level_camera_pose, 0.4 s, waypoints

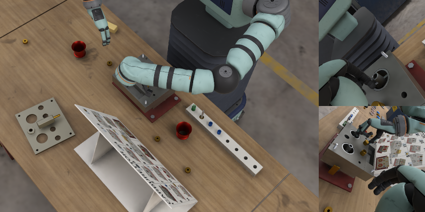R -131 1177 977, 1 100 0, 38 0 -93, 54, tips 13 6 105, 18 73 105, 3 72 105. L 43 1231 810, 0 100 0, -61 1 -80, 23, tips 13 -15 105, 13 -64 105, 6 -36 62. Base. Camera 2143, 5 86 50, 100 -6 0
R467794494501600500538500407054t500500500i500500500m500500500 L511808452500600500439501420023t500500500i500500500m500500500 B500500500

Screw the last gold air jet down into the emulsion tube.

R467794494501600500538500408054 L510808452500600500476500403019t499496500
